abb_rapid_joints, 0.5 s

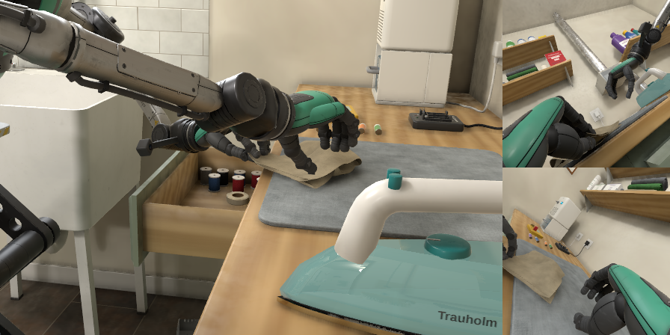R joints 99 37 -111 92 -115 -3 -155, 598 31 255, 33 48 -82, 46 68 58, 31, tips 15 24 124, 21 69 125, 4 70 125, -13 71 121, -28 72 109. L joints 15 71 -52 112 -110 -45 163, 487 202 200, 80 -44 -40, -35 20 -92, 0, tips 14 -37 125, 22 -49 125, 3 -51 126, -12 -47 121, -28 -49 109. Torso joints 243. Camera 607 -720 471, -13 94 -31, 99 15 3
T_ROB_R: MoveAbsJ [98.6,37.0,-111.2,91.7,-115.4,-3.1,-154.6], vmax, fine, tool0;
T_ROB_R: g_MoveTo 30.8;
T_ROB_R: Set_thumb [14.8,23.9,124.1];
T_ROB_R: Set_index [21.0,69.5,125.2];
T_ROB_R: Set_middle [4.0,70.1,125.2];
T_ROB_R: Set_ring [-12.5,70.5,121.5];
T_ROB_R: Set_little [-27.6,72.2,109.4];
T_ROB_L: MoveAbsJ [15.0,71.1,-51.9,111.6,-109.5,-44.5,162.8], vmax, fine, tool0;
T_ROB_L: g_MoveTo 0.0;
T_ROB_L: Set_thumb [14.2,-37.4,125.4];
T_ROB_L: Set_index [21.7,-48.7,125.1];
T_ROB_L: Set_middle [3.0,-50.5,126.1];
T_ROB_L: Set_ring [-12.1,-47.4,121.4];
T_ROB_L: Set_little [-27.7,-48.7,109.1];
Set_torso [242.9];

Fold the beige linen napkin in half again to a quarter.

T_ROB_R: g_MoveTo 31.2;
T_ROB_R: Set_thumb [14.9,23.7,124.2];
T_ROB_R: Set_index [21.0,69.7,125.2];
T_ROB_R: Set_middle [4.0,69.5,125.4];
T_ROB_R: Set_ring [-12.8,70.9,121.4];
T_ROB_R: Set_little [-27.6,72.4,109.4];
T_ROB_L: MoveAbsJ [12.0,74.0,-52.4,114.5,-108.7,-47.9,161.2], vmax, fine, tool0;
T_ROB_L: g_MoveTo 0.5;
T_ROB_L: Set_thumb [16.8,-59.3,117.5];
T_ROB_L: Set_index [20.1,-37.0,120.5];
T_ROB_L: Set_middle [4.1,-44.5,122.9];
T_ROB_L: Set_ring [-12.1,-47.8,121.7];
